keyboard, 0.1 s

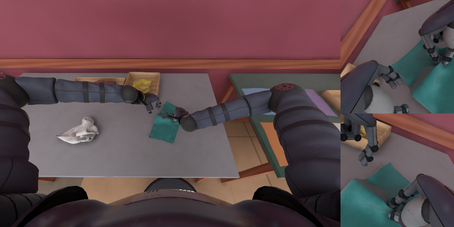R 20 572 369, -30 95 13, 13 -9 99, 1, tips 15 34 126, 24 48 125, 7 52 127, -10 42 56, -22 41 51. L -95 526 407, 0 100 0, -63 0 -78, 38, tips 15 -20 125, 24 -73 125, 7 -73 125, -10 -41 66, -22 -39 60. Base. Head 0 54. Camera 602, 0 81 58, 100 0 0

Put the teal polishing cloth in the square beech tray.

R> r2 i1 q1 j2 x1 L> d8 f6 x1
